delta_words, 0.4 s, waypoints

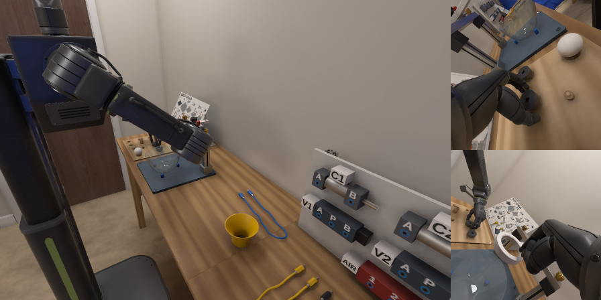R -279 345 937, 10 88 46, 19 -47 86, 0, tips 18 37 68, 14 40 105, 5 37 62, -9 34 56, -19 32 50. L -419 568 1243, 0 100 0, -74 0 68, 54, tips 12 -6 104, 20 -72 105, 5 -72 105, -8 -33 55, -18 -33 50. Base. Camera 590, 1 44 90, 100 -2 0

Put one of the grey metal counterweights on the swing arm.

R right 0t500500500i499501501m500500500r500500500l500500501 L right 0 tipaway 0 close 13t500493500i500507500m500506500r500500500l500500499 B500500500
